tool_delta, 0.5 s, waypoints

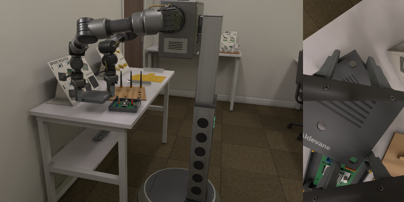R -240 514 1548, 0 100 1, -51 -1 86, 55. L -415 513 1440, -2 100 -1, -52 0 86, 55. Base. Camera 596, 1 34 94, 100 -2 0

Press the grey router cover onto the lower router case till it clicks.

R374457496501501490495 L365441494500498491497 B500500500
